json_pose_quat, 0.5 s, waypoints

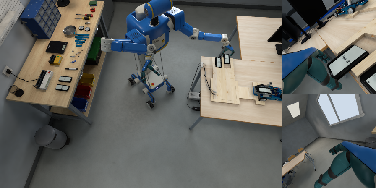R 464 -356 531, 93 -9 -35, -14 -98 -12, 96, tips 15 -12 123, 21 106 124, 4 106 125. L 519 696 17, 10 -12 -99, -74 -67 1, 82, tips 16 2 125, 21 -95 126, 4 -96 125. Base. Camera 956 -751 1618, -37 21 -91, 60 80 -5
{"right": {"position": [0.464, -0.356, 0.531], "rotation": [0.007, -0.816, 0.092, -0.571], "gripper": 0.096, "thumb": [0.015, -0.012, 0.123], "index": [0.021, 0.106, 0.124], "middle": [0.004, 0.106, 0.125]}, "left": {"position": [0.519, 0.696, 0.017], "rotation": [0.033, 0.912, -0.404, 0.067], "gripper": 0.082, "thumb": [0.016, 0.002, 0.125], "index": [0.021, -0.095, 0.126], "middle": [0.004, -0.096, 0.125]}, "base": [0.000, 0.000, 0.000]}

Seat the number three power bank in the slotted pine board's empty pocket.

{"right": {"position": [0.463, -0.355, 0.532]}, "left": {"position": [0.484, 0.711, 0.016], "rotation": [0.057, 0.913, -0.381, 0.134], "gripper": 0.054, "thumb": [0.015, -0.013, 0.125], "index": [0.021, -0.078, 0.126], "middle": [0.004, -0.077, 0.125]}}
